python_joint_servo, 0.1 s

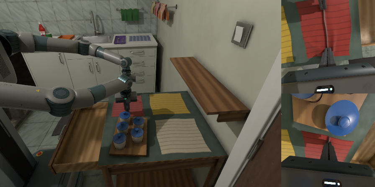R joints 69 -3 -78 45 -105 76 -46, 725 87 775, 0 20 -98, -100 -1 0, 2. L joints 72 34 -87 62 91 -72 -64, 731 273 777, 0 -21 -98, -100 0 0, 2. Torso joints 707. Base. Camera 764 -714 1437, 5 84 -54, 100 -8 -2
right.servo_j([1.212, -0.049, -1.365, 0.777, -1.833, 1.321, -0.799])
right.gripper.move(0.002)
left.servo_j([1.262, 0.599, -1.511, 1.087, 1.590, -1.255, -1.121])
left.gripper.move(0.002)
torso.move(0.707)
base.move(0.000, 0.000, 0.000)

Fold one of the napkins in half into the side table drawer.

right.servo_j([1.219, -0.033, -1.365, 0.815, -1.830, 1.336, -0.777])
right.gripper.move(0.000)
left.servo_j([1.270, 0.611, -1.510, 1.110, 1.586, -1.264, -1.108])
left.gripper.move(0.001)
